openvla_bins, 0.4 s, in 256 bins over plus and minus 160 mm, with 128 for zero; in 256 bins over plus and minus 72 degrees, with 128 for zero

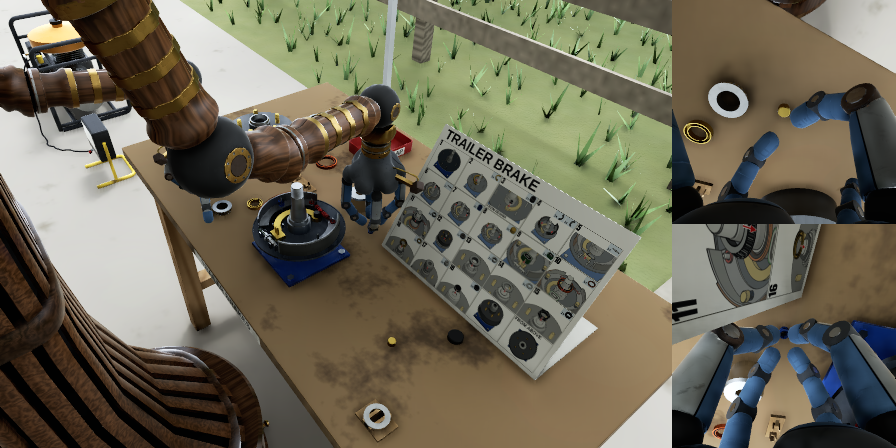R 81 -13 1152, 0 75 66, -100 3 -4, 19, tips 0 -20 179, 20 0 179, 0 19 178, -20 0 179. L -325 -93 1249, -1 75 66, -96 18 -21, 25, tips 0 23 162, 146 0 157, 0 -22 163, -140 0 163. Base. Camera 797, 0 -75 -66

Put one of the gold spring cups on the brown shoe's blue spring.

129 129 129 128 128 128 25 128 128 128 128 128 128 128 128 128 128 128 128 128 129 130 128 128 128 33 128 128 128 128 128 128 128 128 128 128 128 128 128 128 128
